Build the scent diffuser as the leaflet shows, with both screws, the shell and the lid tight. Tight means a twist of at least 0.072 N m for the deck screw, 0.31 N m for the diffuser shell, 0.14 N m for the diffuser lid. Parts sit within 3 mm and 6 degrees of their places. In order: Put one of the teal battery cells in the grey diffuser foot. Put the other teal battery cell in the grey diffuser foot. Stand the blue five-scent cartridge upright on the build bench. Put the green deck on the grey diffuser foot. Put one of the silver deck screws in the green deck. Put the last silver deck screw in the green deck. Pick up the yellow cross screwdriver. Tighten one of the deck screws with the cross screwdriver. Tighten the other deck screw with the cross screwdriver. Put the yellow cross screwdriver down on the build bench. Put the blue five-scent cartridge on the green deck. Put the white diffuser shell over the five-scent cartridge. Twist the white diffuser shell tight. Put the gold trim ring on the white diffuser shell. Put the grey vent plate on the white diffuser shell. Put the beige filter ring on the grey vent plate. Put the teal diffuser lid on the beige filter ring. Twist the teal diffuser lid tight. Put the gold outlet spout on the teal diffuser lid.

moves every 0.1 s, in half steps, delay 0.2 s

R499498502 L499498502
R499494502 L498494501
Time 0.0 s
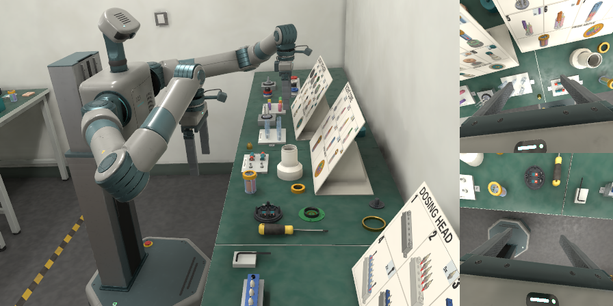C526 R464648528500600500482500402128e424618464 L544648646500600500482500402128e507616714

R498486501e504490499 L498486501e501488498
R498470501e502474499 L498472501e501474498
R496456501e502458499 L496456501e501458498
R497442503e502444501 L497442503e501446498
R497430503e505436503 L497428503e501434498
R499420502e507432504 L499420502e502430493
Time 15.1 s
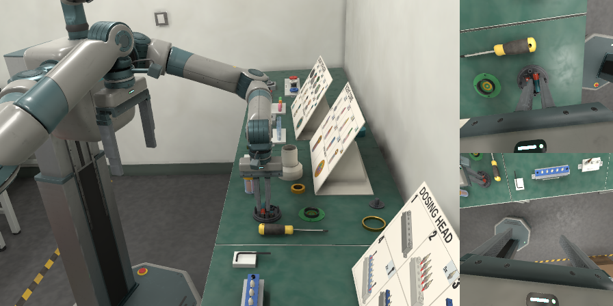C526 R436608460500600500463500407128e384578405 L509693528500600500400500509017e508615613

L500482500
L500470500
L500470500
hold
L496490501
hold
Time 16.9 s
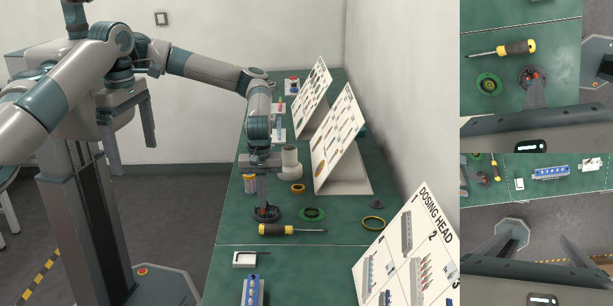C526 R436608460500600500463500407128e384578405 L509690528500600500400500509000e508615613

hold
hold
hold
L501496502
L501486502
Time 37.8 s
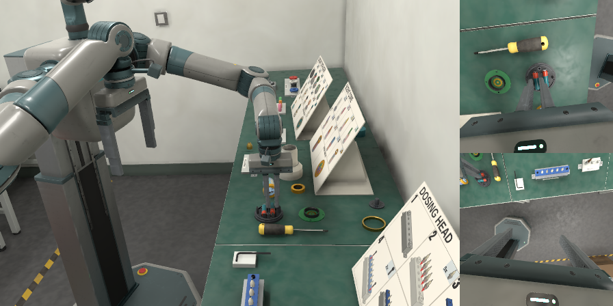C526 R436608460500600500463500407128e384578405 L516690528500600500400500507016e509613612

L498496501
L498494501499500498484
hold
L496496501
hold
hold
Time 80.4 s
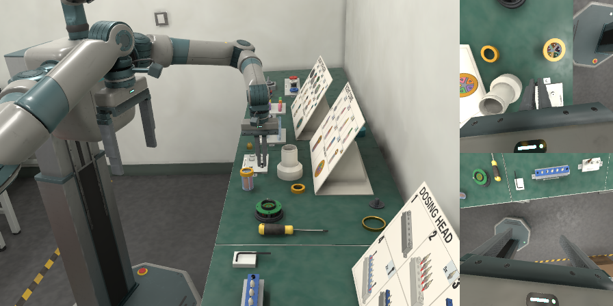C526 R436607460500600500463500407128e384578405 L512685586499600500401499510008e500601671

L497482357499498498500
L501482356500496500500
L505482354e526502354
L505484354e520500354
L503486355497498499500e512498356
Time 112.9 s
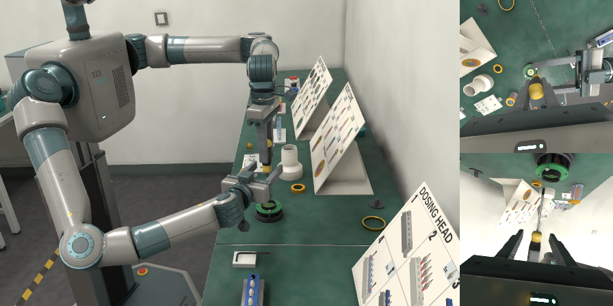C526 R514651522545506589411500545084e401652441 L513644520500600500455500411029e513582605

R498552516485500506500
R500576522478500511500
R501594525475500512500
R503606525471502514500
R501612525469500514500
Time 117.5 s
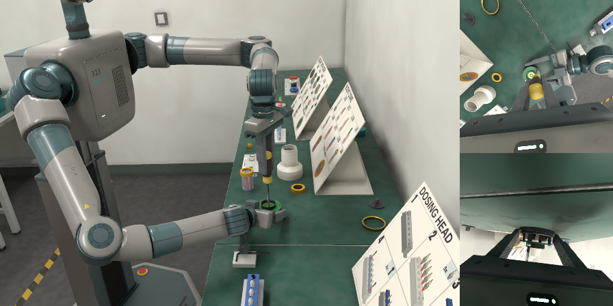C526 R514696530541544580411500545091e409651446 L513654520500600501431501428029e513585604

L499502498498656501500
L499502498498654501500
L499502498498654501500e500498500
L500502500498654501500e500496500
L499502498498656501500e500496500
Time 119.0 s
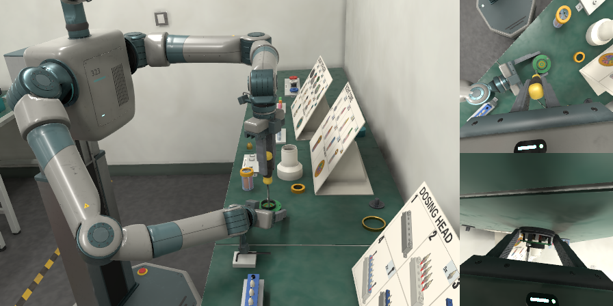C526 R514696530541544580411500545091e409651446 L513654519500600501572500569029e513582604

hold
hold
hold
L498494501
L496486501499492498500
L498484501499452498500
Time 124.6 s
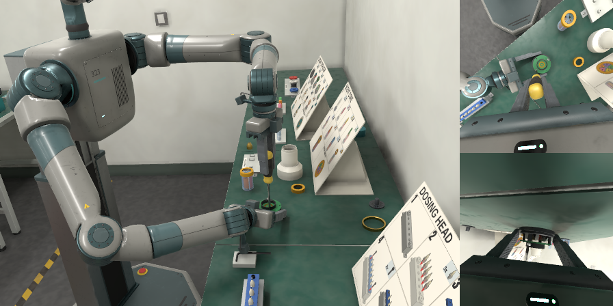C526 R514696530541544580411500545091e409651446 L514653519501600501565499576029e513581604

L498492501498430501500
L500492504498382501500e500502500
L498496505500360500500
L498496505500350500500e500500500
L498498505500348500500e500502500
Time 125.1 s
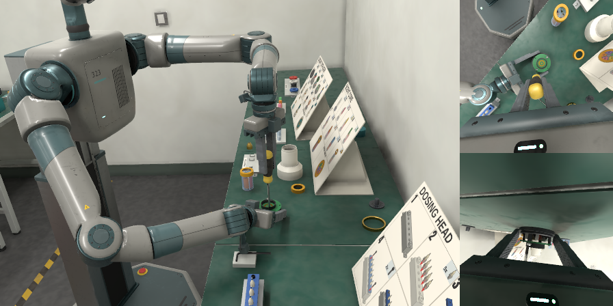C526 R514696530541544580411500545091e409651445 L513653519500600500562500579029e513581604

L500498504500346500500
L500498504500346500500
L498498505500346500500e500502500
L497498503500346500500e500500500
L497498503500346500500e499502498
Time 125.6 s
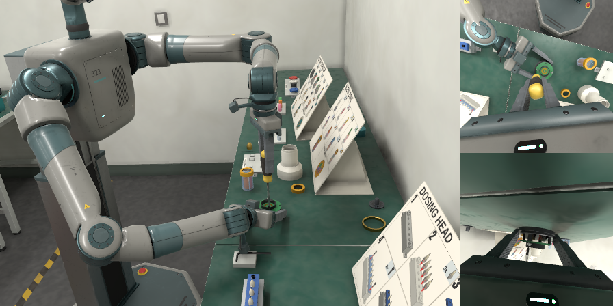C526 R514696530541544580411500545091e409651446 L513652519500600500463500593029e513581605

L497500503500346500500e499506498
L499500503500346500500e499506498
L497500503500346500500e499508498
L497498503500346500500e500504500
L496496501500346500500e499504498
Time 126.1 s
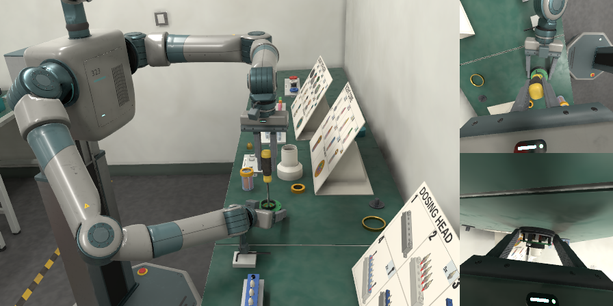C526 R514696530540544580411500545091e409650446 L513653520500600500401500512029e513581605

L496496501500346500500e499504498
L497496499500346500500e499506496
L497498499500346500500e499508496
L497498499500346500500e499506498
L498498501500346500500e499506498
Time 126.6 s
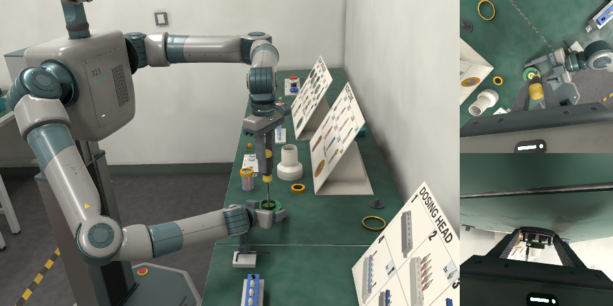C526 R514696530540544580411500545091e409650446 L513652520500600500450500413029e513582605

L498498501500346500500e499506498
L498498501500348500500e499506498
L498500501500380500500
L498498501500426500500
hold
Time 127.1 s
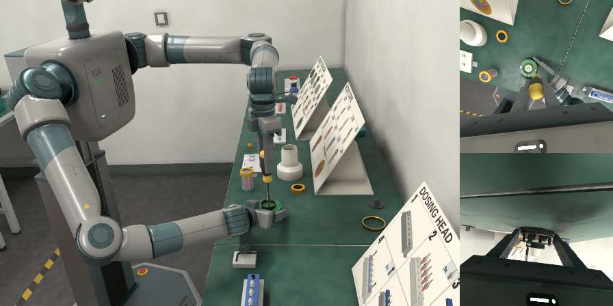C526 R514696530540544580411500545091e409651446 L513652519500600500542500409029e513583604

L499498503
hold
hold
L499506503
L499514503499508498500
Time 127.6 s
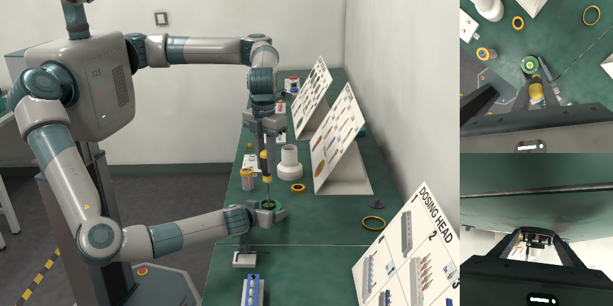C526 R514696530540544580411500545091e409651446 L513653519500600500569500427029e513583604

L499514503499546498500
L499510503500592500500
L499510503500628500500e499502498
L499510503500646500500
L499510503497652499500
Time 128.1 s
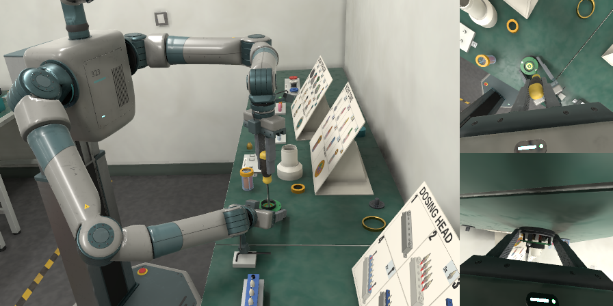C526 R514696530540544580411500545091e409651446 L513653519500600500553500415029e513584604

L499510503497654499500
L501510502497656499500e501500502
L501510502497656499500e501498502
L503510501497656499500e501500502
L503510501497656499500e500502500
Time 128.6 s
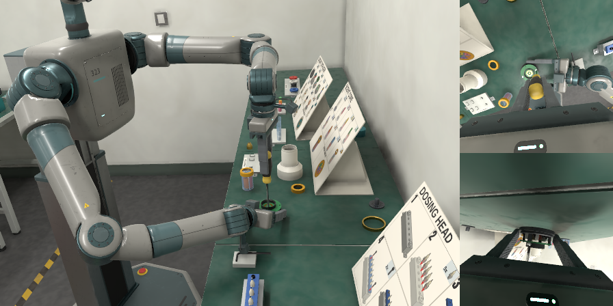C526 R514696530540544580411500545091e409651446 L513653520499600501455500411029e513583604

L502510499497656499500e500504500
L502510499496656500500e500504500
L502510499496656500500e500504500
L501510497496656500500
L501510497496656500500
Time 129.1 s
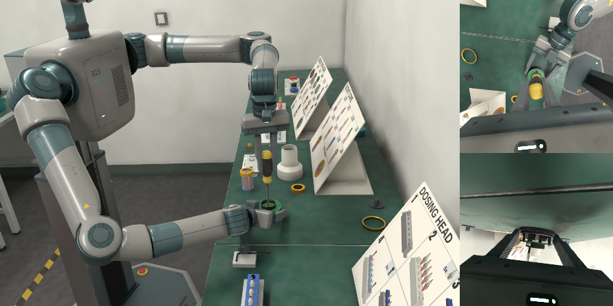C526 R514696530540544580411500545091e409651446 L513653520499600502400499496029e513581604

L499508496496656500500
L499508496496656500500e501504502
L499508496496654500500e501502502
L497508497496654501500e500504500
L497508497496656501500e500506500
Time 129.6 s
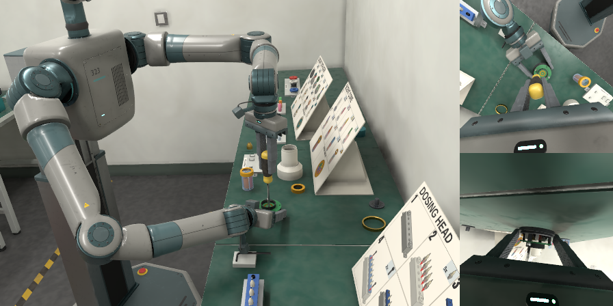C526 R514696530540544580411500545091e409651446 L514653520500600502448498586029e513581604

L495508498496656501500e500508500
L495510498496656501500e501508502
Re503502503 L496508500496650501500e501508504
L496502500497614503500e501504502
L496496501497562503500
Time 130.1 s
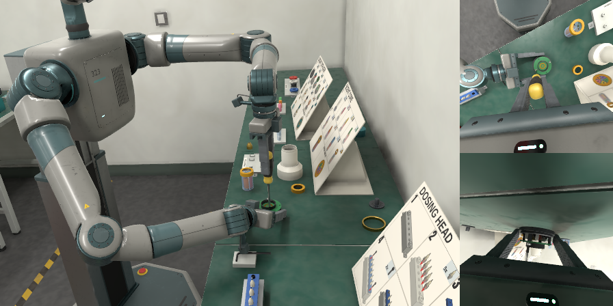C526 R514696530541544580411500545091e409651445 L513653519501600501558498581029e513580603

L496494501496488501500
L497494503498422501500
L497494503500378500500
L500496504500358500500e500500500
L499496503500350500500e499500498
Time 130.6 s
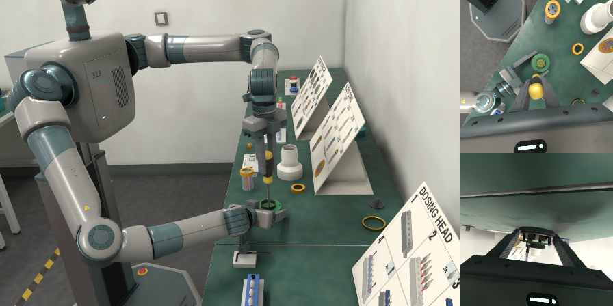C526 R514696530541544580411500545091e409651445 L513653519500600500573500568029e513580604

L501496504500348500500e500498500
L500498504500346500500e500502500
L500498504500346500500e500504500
L497498503500346500500e500504500
L497498503500346500500e500504496
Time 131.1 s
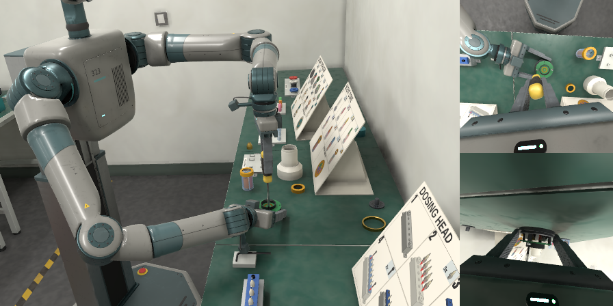C526 R514696530540544580411500545091e409650446 L513653520500600500481500598029e513580605

Re503502503 L497498503500346500500e499504496
L497498503500346500500e499504498
L496496501500346500500e499504498
L494500502500346500500e499504498
L494500502501346502500e500506494
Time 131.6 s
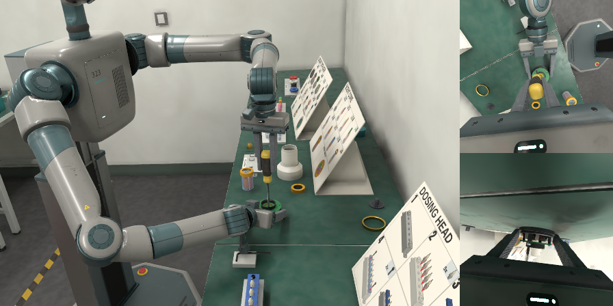C526 R514696530540544580411500545091e409651446 L513653520500600500405500531029e513580605

L496498501501346502500e499504496
L498498501500346500500e499504498
L498496501500346500500e499504498
L496500501500346500500e499506498
L498498501500346500500e499506498
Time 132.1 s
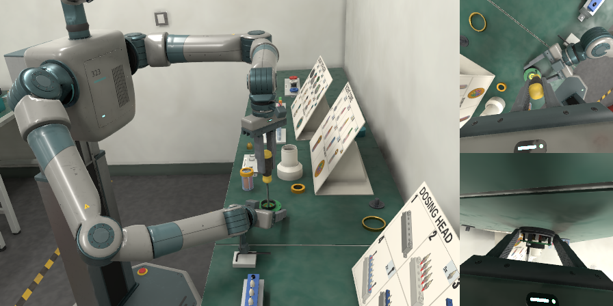C526 R514696530540544580411500545091e409651446 L513653520500600500427500432029e513580605

L497498499500346500500e499506492
L497498499500346500500e499506492
L497498499500350500500e499506492
L498504501500384500500
L496512501500434500500
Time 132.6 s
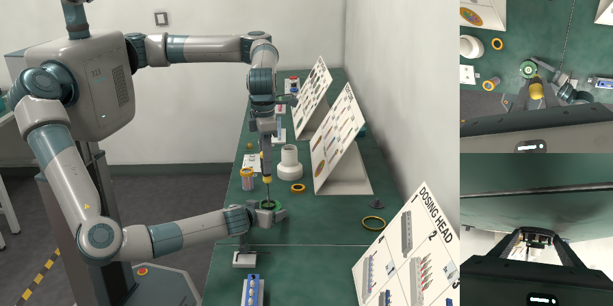C526 R514696530540544580411500545091e409651446 L513653519500600500524500403029e513581604

L497514503500508500500
L497512503500574500500
L498512505498620501500e500506500
L498512505498642501500e501500502
L500510504498652501500
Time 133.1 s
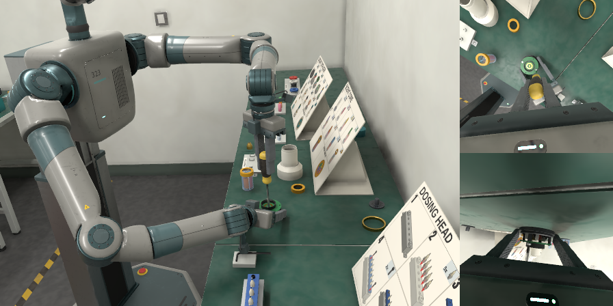C526 R514696530540544580411500545091e409651445 L512653519500600500555500417029e513582604

L500510504500656500500
L501510504500656500500
L503512501498656501500e500504500
L503510501498656501500
L503510501497656499500
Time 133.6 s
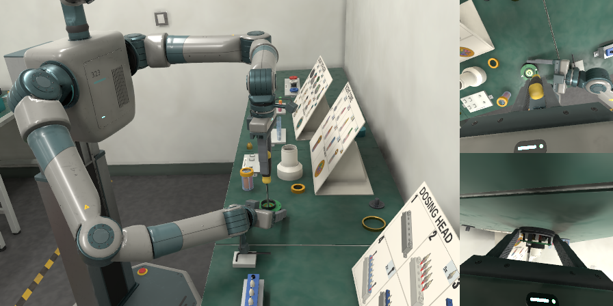C526 R514696530540544580411500545091e409651445 L512653520500600501459501409028e513581604

L502510499497658499500
L502510499496658500500e500506500
L502510499496658500500e501504502
L501510497496656500500e500504500
L501510497496656500500e500508500
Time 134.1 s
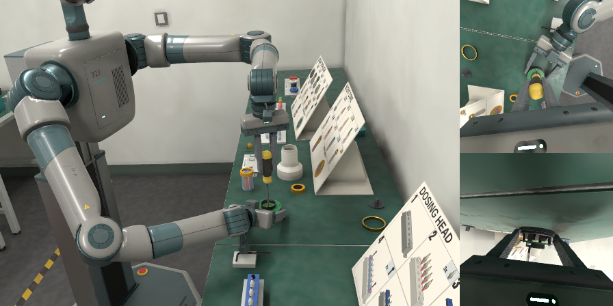C526 R514696530540544580411500545091e409651446 L513653520499600502400500491028e513581604

L499510498496656501500e500508500
L499512498496658501500e500508500
L497512497496658501500e500508500
L495512498496658501500e500510500
L495512498496656501500e501508502
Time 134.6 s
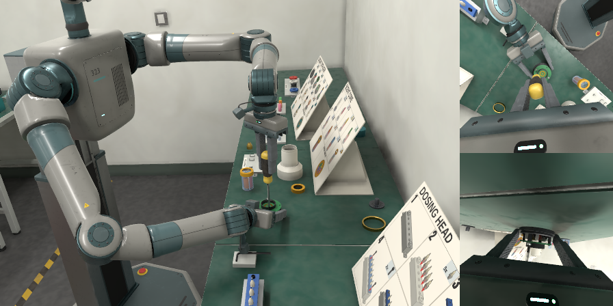C526 R514696530540544580411500545091e409651446 L514654520500600502444499583028e513580604

L496512500497656503500
L496512500497656503500
L496512500499656503500
L496512500499624503500
L496512501499578503500
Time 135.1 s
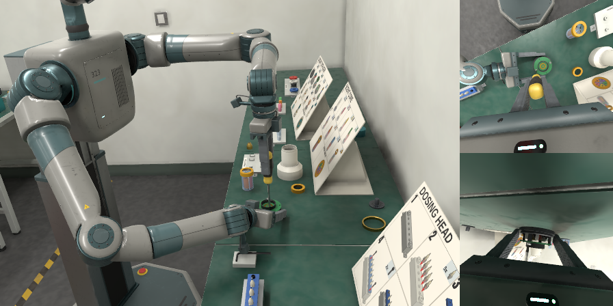C526 R514696530541544580411500545091e409651446 L513654520501600501545499589028e513579604

L496512501
hold
hold
hold
L496502501e500498500
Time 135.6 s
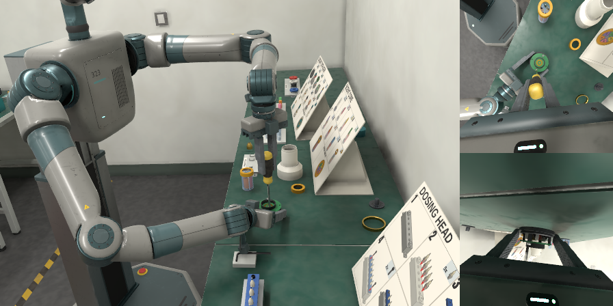C526 R514696530541544580411500545091e409651445 L513654519501600501585499553029e513580604

L496496501498494501500
L496492501498456501500
L496492501498410501500
L499492503500374500500e499500498
L499498503500358500500e500500500
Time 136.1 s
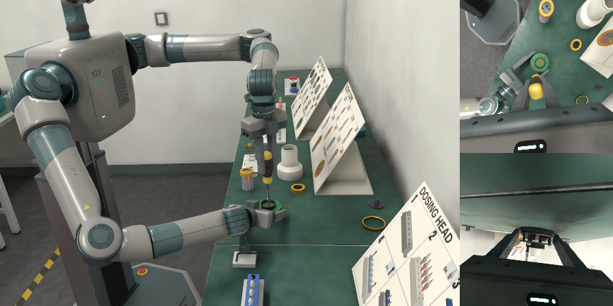C526 R514696530541544580411500545091e409651445 L513654519500600500582500558029e513579604

L501498504500352500500e499500498
L500498504500350500500e500502500
L501496504500350500500e500502500
L500498504500348500500e500502500
L499498503500348500500e500502500
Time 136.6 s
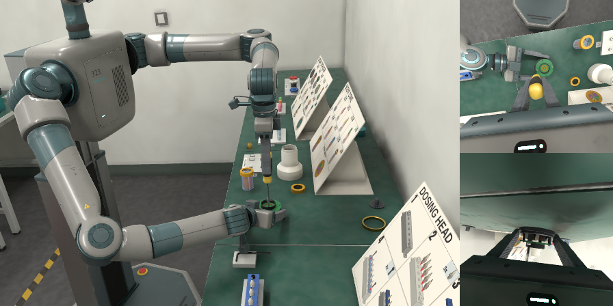C526 R514696530540544580411500545091e409651446 L513653519500600500502500600029e513579604

L499498503500348500500e500502500
L497498503500350500500e499502498
L498498505500350500500e500502500
L496498506500348500500e500504500
L495500504500348500500e500504500
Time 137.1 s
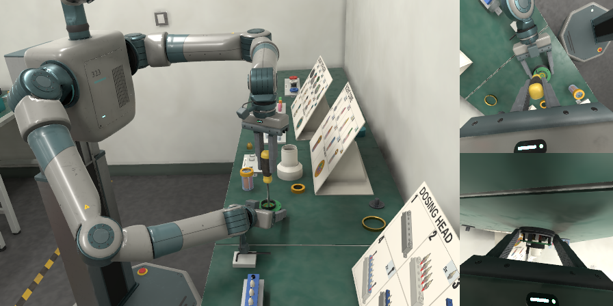C526 R514696530540544580411500545091e409651445 L513653520500600500414500552029e513579605

L497498503500348500500e499504498
L496500501500356500500e500502494
L498506501500396500500
L498514501500448500500
L500512500500522500500
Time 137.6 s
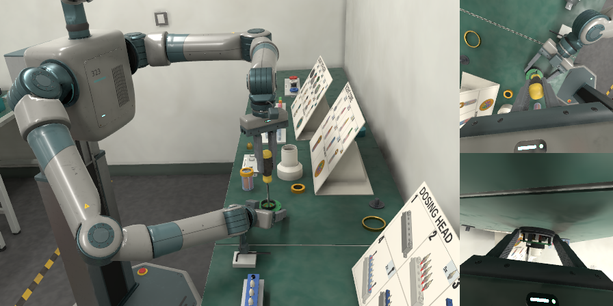C526 R514696530540544580411500545091e409651446 L513653520500600500412500452029e513579605

L499508498498582501500
L500508500498624501500
L500508500498644501500e500506500
L500508500498650501500e500504500
L500506500498652501500e500502500
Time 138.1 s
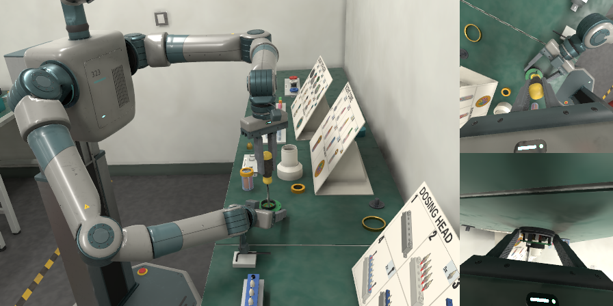C526 R514696530540544580411500545091e409651446 L513654520500600501404500472029e513580604

L499506498498652501500e500502500
L499504498498654501500
L499504498498654501500
L497504499498654501500
L497504499498654501500e499508498
